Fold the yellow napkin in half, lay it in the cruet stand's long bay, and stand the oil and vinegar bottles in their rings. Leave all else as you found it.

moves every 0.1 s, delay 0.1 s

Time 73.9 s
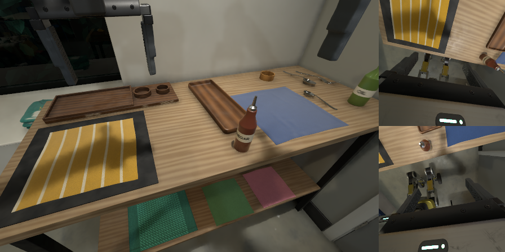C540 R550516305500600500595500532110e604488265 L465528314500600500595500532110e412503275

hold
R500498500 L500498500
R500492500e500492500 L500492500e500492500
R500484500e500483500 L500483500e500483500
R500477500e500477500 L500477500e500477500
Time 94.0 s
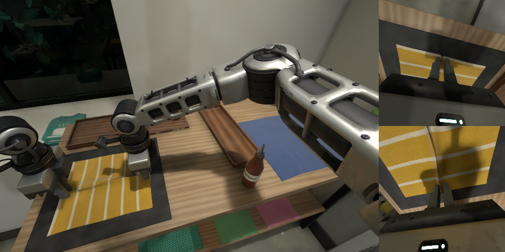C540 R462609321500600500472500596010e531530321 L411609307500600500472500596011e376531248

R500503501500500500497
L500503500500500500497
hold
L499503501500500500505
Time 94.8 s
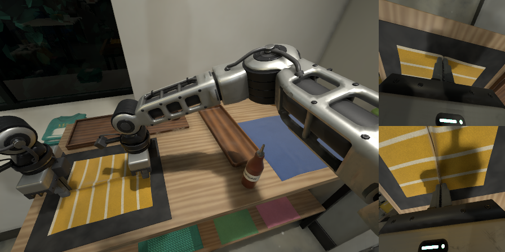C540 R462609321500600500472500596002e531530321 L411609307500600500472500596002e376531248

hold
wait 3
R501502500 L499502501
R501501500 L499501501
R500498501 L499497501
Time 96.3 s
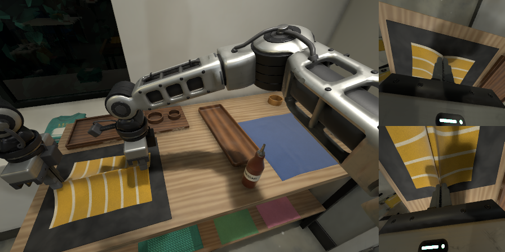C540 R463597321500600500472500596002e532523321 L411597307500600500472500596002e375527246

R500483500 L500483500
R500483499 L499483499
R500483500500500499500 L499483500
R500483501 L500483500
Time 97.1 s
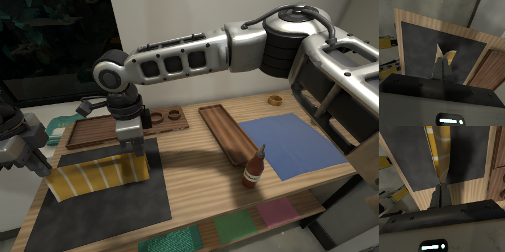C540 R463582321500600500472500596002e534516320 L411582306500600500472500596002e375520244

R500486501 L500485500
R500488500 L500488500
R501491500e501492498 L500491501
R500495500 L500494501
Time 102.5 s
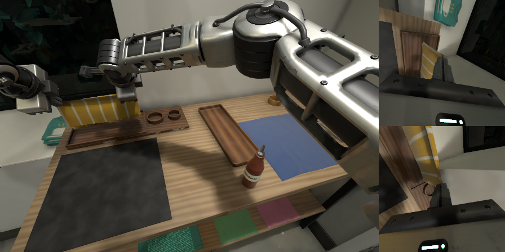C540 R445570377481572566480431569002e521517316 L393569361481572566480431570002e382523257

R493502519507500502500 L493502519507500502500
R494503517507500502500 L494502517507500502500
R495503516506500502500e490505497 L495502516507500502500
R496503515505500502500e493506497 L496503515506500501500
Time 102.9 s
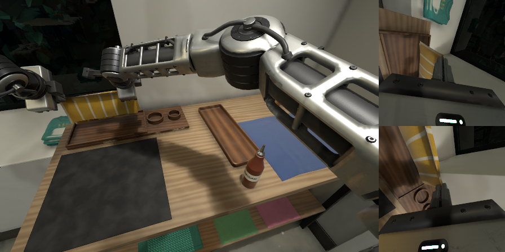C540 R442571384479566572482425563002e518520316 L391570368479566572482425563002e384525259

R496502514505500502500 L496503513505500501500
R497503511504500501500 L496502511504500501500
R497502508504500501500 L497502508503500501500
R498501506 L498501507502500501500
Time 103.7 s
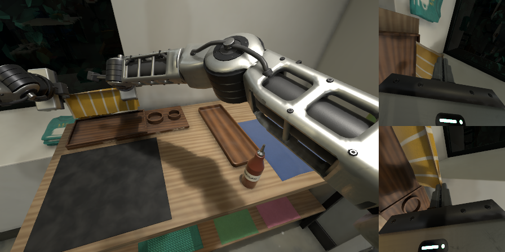C540 R440573392478558578484418555002e513525314 L388572376477558578484418555002e387529263

hold
hold
hold
hold
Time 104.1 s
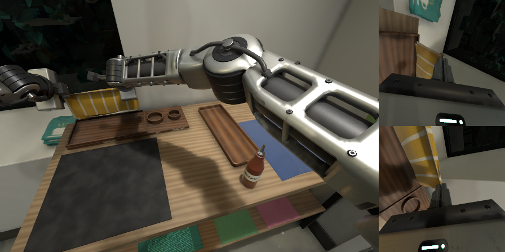C540 R440573392477557579484418555002e513525314 L388572377477557579484418555002e387529263

hold
hold
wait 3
R500501501
R499503501 L500501501
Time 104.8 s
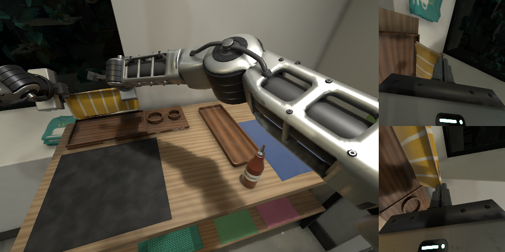C540 R440573392477557579484418555002e513526314 L388572377477557579484418555002e387529263

R499505502 L499503502
R499506503501500501500 L499505502501500500500
R499508503 L499507502
R500510502501500500500 L499508502501500501500
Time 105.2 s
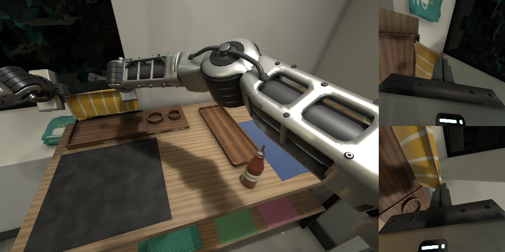C540 R439574393477557579484418555002e512527314 L388573377477557579484418555002e387530264

R500511502 L500509502
R500511501501500500500 L500510499
R501511498 L501511496
R503510494 L501511493
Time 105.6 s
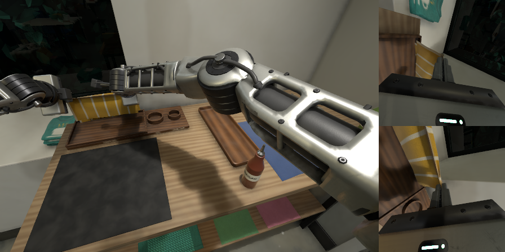C540 R439580394477556580484417554002e511531314 L388577378477556579485417554002e387533264

R504509493 L502511491
R503508492 L502510490e495500495
R502509492 L502510491e495501493
R503509492 L502509491e495505494
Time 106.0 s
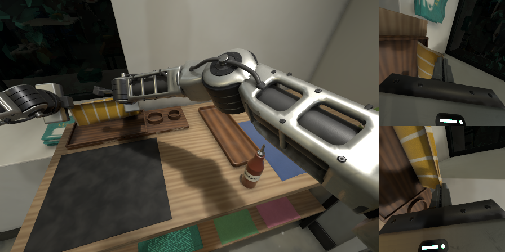C540 R440584391477556580484417554002e514531315 L389582374477556580485417554002e385534262

R503509492499501500500e503498501 L503511491e495504493
R503508492e502496501 L502510491e495503494
R503508492 L502510491499500499500
R503510492499500499500 L503510491
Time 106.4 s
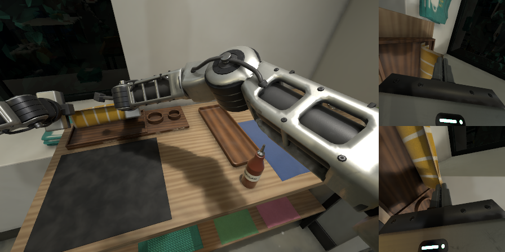C540 R441587387477556579485417554002e515530315 L390586370477556579485417554002e383536259

R502509492 L502509491
R502509491 L502509491
R502509491 L502509491
R502509491 L502509491
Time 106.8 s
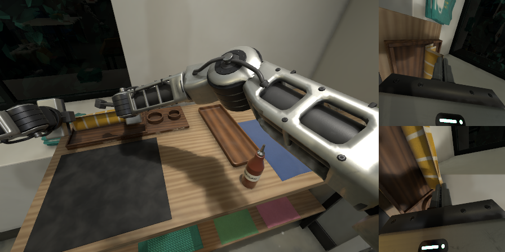C540 R442591383478557579484418555002e516530316 L391590366478557579484418555002e382538257

R502509492 L502508492
R502509492 L502508492
R503509492 L503510492
R503509492 L503510492
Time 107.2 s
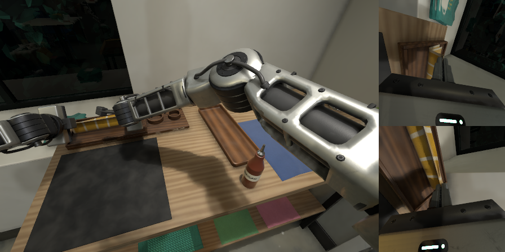C540 R443595380478557579484418555002e517531316 L392593363478557579484418555002e381539255

R503510492 L503509492
R503509492 L502508491
R502509491e505507502 L502508491e498502497
R502508492e506509502 L502508491e497502494
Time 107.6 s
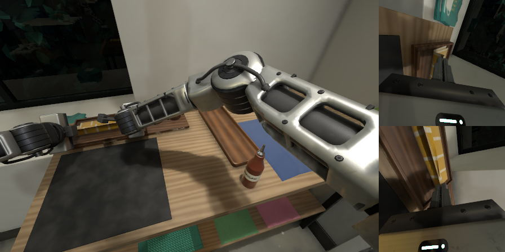C540 R444599376478557579484418555002e518533317 L393598359478557579484418555002e379542253

R503507492 L502507491
R503504493 L503506491
R502504493 L502505492
R502503495 L501504494
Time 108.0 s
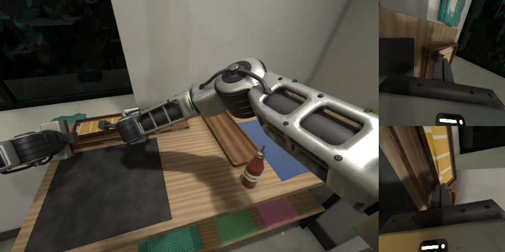C540 R445602373478557579484418555002e520535317 L395601355478557579484418555002e378543250

R501502496 L500503496
R501501498 L500501497
hold
hold
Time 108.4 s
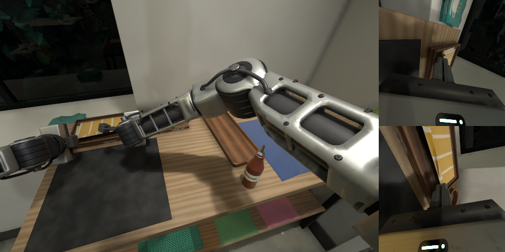C540 R446602371477557579484418555002e520535317 L395602353478557579484418555002e378544249

hold
R500499501500500500514 L500499501499500500514
R500498502 L500498502499500500515
R499497503 L500497503500500500500
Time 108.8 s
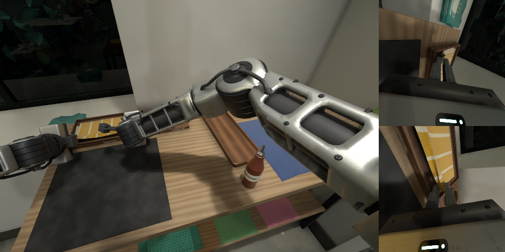C540 R446602372478557579484418555016e520535318 L395601354478558579484418555017e378543250

R498497503 L500498502
R498497502 L500498502
hold
hold
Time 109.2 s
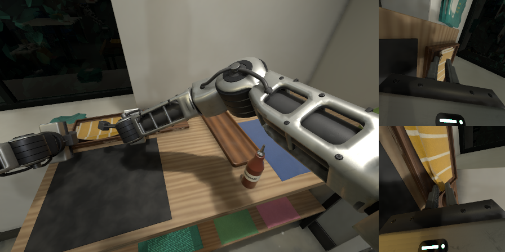C540 R445601373478557579484418555016e520535317 L395601354478558579484418555017e378543250

hold
R500500498 L500499499
R501499497 L500498497
R502497495 L501497494
R503495492 L503495491
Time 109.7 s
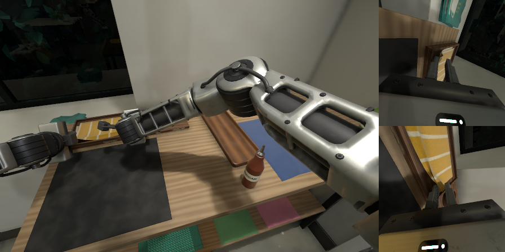C540 R446601371477557579484418555016e521534318 L395600353478558579484418555017e377543249

R503492489 L504492489
R504489488 L504490487
R504488487 L504489487
R503489488 L503489488
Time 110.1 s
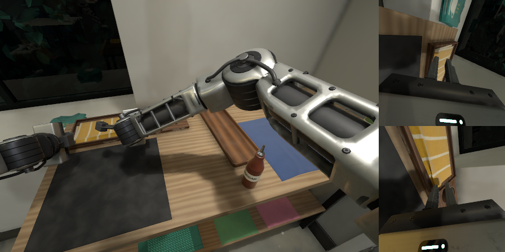C540 R447597367477557579484418555016e522532318 L396597349478557579484418555017e376542246

R502488490 L503487489
R503487490e503487500 L502486490
R503485490 L502485491
R502485490 L502485491
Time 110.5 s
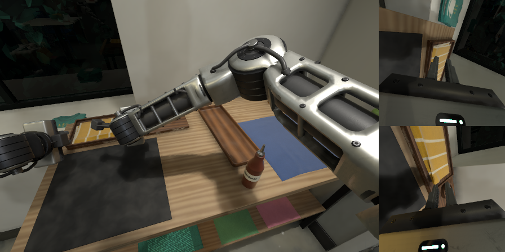C540 R448591362477557579484418555016e524527319 L397591344478558579484418555017e374539242

R502483491 L503483492
R502482492 L503482492e497489494
R502482494 L502481493
R502482495 L501483495
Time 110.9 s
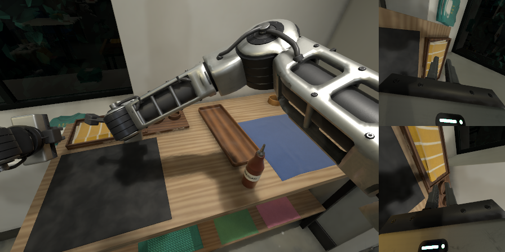C540 R449584358477557579484418555016e526521319 L399583340478557579484418555017e372535239

R501484495 L501485496
R501487497 L501487497
R500492498 L500492499
R500496500 L500495500
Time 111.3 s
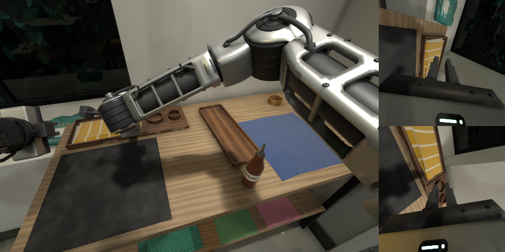C540 R450577357477557579484418555016e528517319 L399577339478558579484418555017e371532237

R500498500
R500499500
hold
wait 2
R501499500500501501504
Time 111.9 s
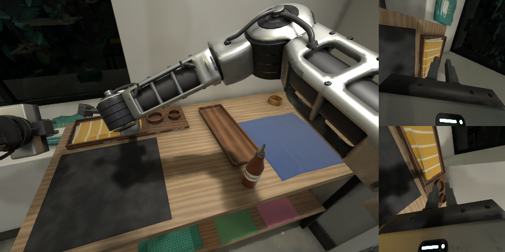C540 R450577357477557579484418555016e528517319 L399576339478558579484418555017e371532237

R502498501499502503500
R503497501499502504500
R504495501499503505500e506497501
R506493502498504506500e507496501
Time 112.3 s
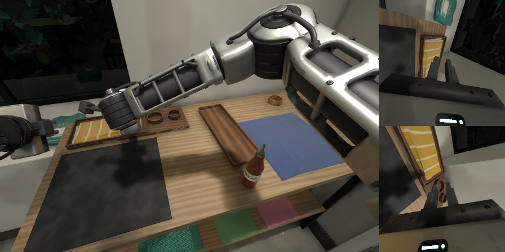C540 R451576357477557579488418556020e530517319 L399576339478558579484418555017e371532237

R508492503498505508500e511497502
R509491503498506510503e512498502
R511489503498508512500 L500500500500500501500
R512488504497509513504
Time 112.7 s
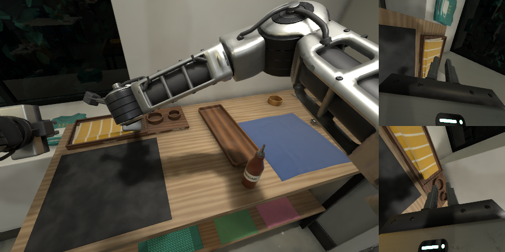C540 R454572358476556579504419559023e535515320 L399576339478558579484418555017e371532237

R514489505497509514500 L500499500499501502500
R515488505497509514503 L500499500499503504505
R516488506497509514500 L500499500499504506500
R517487506498510515503 L500499500498505507500
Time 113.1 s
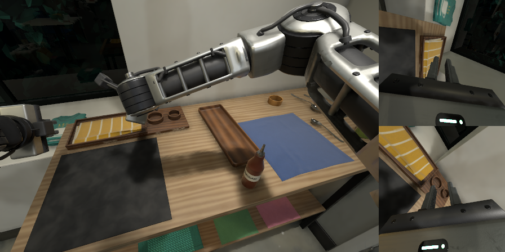C540 R460567360475555580529426560028e544516321 L399576339477557579489418556022e371532237

R518488506498510515500 L501498500497506509500
R519488506498510514503 L502497500497507510500
R520488507498510514500 L503496499497508512500
R522488507498511514503e521500498 L503496499497509513505
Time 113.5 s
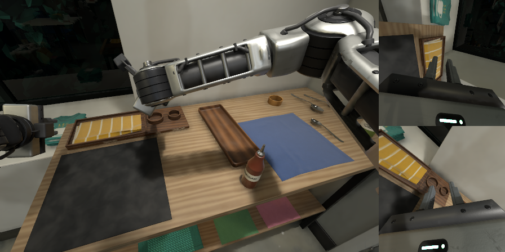C540 R467562362475553581550435557034e551517321 L399575339477557579503420560022e371530237

R523488507498511514500e521498497 L505497500497509514500
R523488507499511514503 L506496500497510514500
R524488508499511514500 L506496499497510514500
R525489508498511514504 L506496499497510514500e502490503
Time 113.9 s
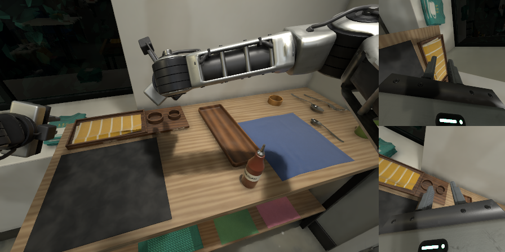C540 R478556366478549584573451547040e562518320 L402573338476556579531427561027e372528238

R526489509499512513500 L508496499497511514500
R527490509499512513504 L510495499498511514504
R529490509499512513500 L511496499498511514500
R533491509499513512504 L512497499498511514500
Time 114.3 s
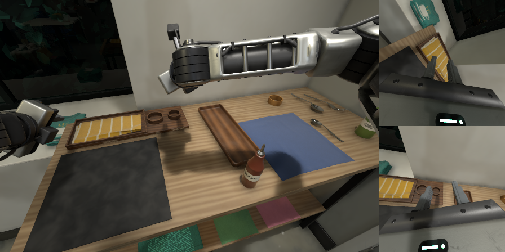C540 R488552369483547586587466536048e569520318 L405571338477554581552436557031e373525239

R535492509499513512500e523500491 L512496498498511514500
R537492509499513511504 L513496498498511514505
R539492509499514510500 L516496497498512514500
R541494510498515510505 L518495498498512513500
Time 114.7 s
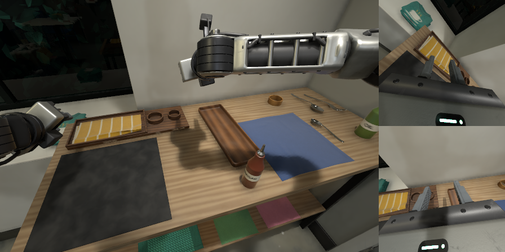C540 R505548373492546588598485516056e582521314 L411570337480552583575453547036e374522241

R544494512498516509500 L519496497498512513500
R549495513498516507505e521501487 L519497497499512512505
R551497513498516505500e521499486 L521497498499513512500
R551498512498516504504 L523497497499514512503
